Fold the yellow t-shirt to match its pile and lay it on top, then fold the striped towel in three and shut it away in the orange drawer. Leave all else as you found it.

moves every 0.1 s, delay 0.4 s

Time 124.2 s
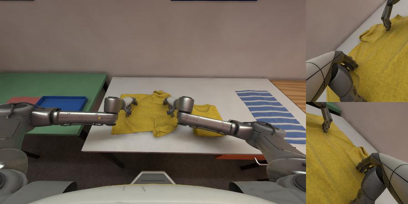C550 R527651358498600507467493594093t510495633i525605636m506604635r489605632e616605290 L463651358502600506466507406089t510500634i525395635m506395635r488395631e373581297 E500550

Rt501506501
Rt501505501i500499500m500499500 L497505499t500502500i500502500m500502500r500502500
R500499500r500496500 L497501499
R500494500t500512501i500494501m500496500r500494500 L497495499t500498500
R500487501t500519501i499490501m500494500 L499488500t501496500i500504500m500504500r500504500
R501480501501501500500t500516500i499490501m500494500r500496500 L501480499501501500500i500502500m500502500r500506500e497486504
R502477505501503500500t499494499i500502499m500499500r500499500 L503476497500502500500t501487501i500507501m500505500r500507500e498481507
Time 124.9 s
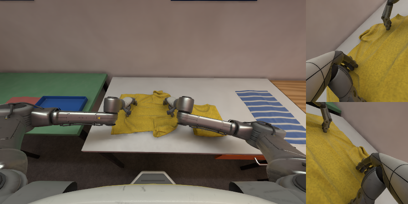C550 R527651358498600507467493594091t510497634i525605636m506604635r489605632e616605290 L462651358502600506466507406089t510501633i525396635m506395635r488395631e373580297 E500550

R503477511501505501500t499491499i501503499m500497500r500497500 L504476495499503501500t501485500i499509500m500505500r500506500
R505478520501506500500t499495499i501501499m500495500r500496500 L504478493498504501500t500498500i500502500m500503500r500502500
R507480526501507500500i500496499r500495500e495486516 L505479492497504501500t500501500i500502500m500504501r500504500
R508482529501507500500i500493500m500495500r500496500 L505480490497504501500t500502500i500503500m500505500r500504500
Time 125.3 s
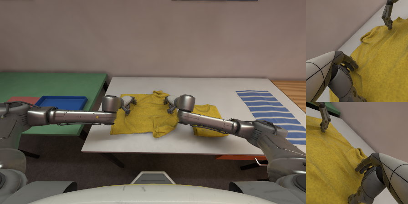C550 R528646358498600508467492594066t513514635i524595637m506598635r489599632e617603290 L462647357502600507466507406082t511498633i525400635m506399635r488400631e372577296 E500550

R509484530501506500500t501504500m500495500r500496500 L505482489498503501500t500497500i500504500r500505500
R508486529501506500500t501504500i500494500m500495500r500495500 L506484488498503501500t501496500i500503500m500505500r500505500
R508489528501506500500t501505500i500495500m500495500r500495500 L506485488498504500500t501496500i500504500m500505500r500505500
R508491528502507500500t501504500i500495500m500495500r500495500 L507486488499504500500t501496500i500504500m500505500r500504500
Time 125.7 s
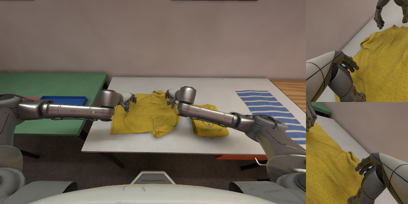C550 R529637366498600509475491596070t512508634i525596635m506594635r489595632e615599295 L463637355501600504461505408070t512490634i525405636m506404635r489405631e371570298 E500550

R507491528503507500500t501505500i500495500m500495500r499495500 L508487487500503500500t501496500i500504500m500505500r500504500
R506492528503507500500i500495500m500495500r499495500 L510488486500503500500t501496500i500504500m501505500r500503500
R507494529503507500500t501505500i500495500m500495500r500495500e489495512 L511489486500504500500t500497500i500502500m500501500r500504500
R507495527503506500500i500495500m500495500r500495500 L511491486t500491499i500506499m500502499
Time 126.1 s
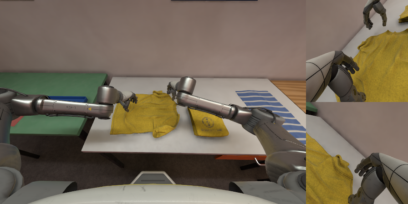C550 R533632379498600510484490598059t512512634i525589635m506588635r489589632e613595301 L466631350501600502457502410060t512487634i525410636m506410635r489412631e370565300 E500550

R506497523502505500500t501504500i500495500m500495500r500494500 L509493487500503500500t500499500i500502500m500502500
R504497518502504500500t501504500i500496500 L508494490m500501500r500502500
R503498512502503500500t501504500i500497500 L505496492t500496500i500503500m500502500
R501499506t500501500i500499500 L503498495500501500500t500499500i500502500m500502500
